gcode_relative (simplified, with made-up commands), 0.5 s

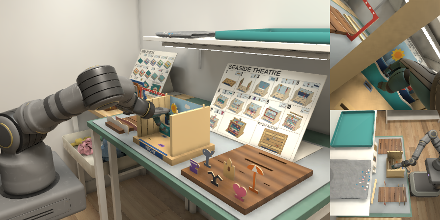R 558 48 62, 36 -9 -93, 93 3 36, 9, tips 11 29 104, 18 50 105, 3 50 106. Base. Camera -33 -779 445, 55 78 -29, 81 -58 -2

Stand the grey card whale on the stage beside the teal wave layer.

G91 G1 X-7.1 Y-19.2 Z80.2 A0.0 B0.0 C0.0 S22.6
M100 (thumb) 1.0 -5.6 0.0
M100 (index) 0.0 5.5 0.0
M100 (middle) 0.0 5.7 -0.1
